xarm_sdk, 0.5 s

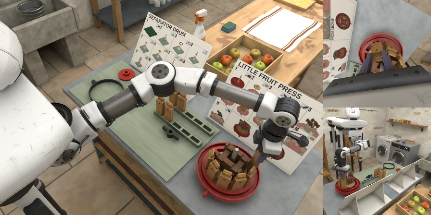R 712 -427 187, 0 0 -100, -83 -56 0, 29. Base. Camera 157 -489 931, 48 45 -75, 70 -71 2
arm.set_servo_cartesian([712.3, -426.6, 187.3, -179.9, 0.0, -55.8])
arm.set_gripper_position(225)
base.move(0.0, 0.0, 0.0)

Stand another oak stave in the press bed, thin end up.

arm.set_servo_cartesian([712.6, -427.6, 173.8, -179.7, 0.2, -56.1])
arm.set_gripper_position(0)
base.move(-0.1, -0.1, 0.0)
